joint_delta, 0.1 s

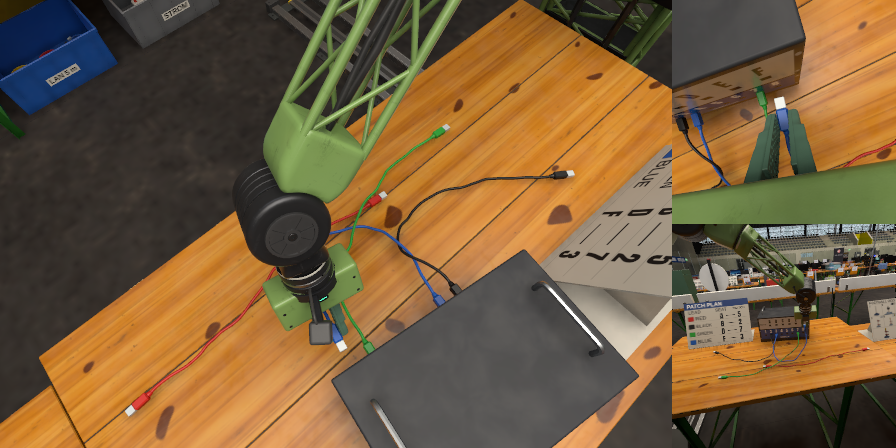R joints -7 65 66 34 46 -94, 1098 220 120, 9 41 -91, 98 -21 0, 13. Torso joints 830. Base. Camera 1148 318 726, -25 -34 -91, -75 66 -4

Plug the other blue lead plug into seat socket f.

R491506485496523483494 B500500500
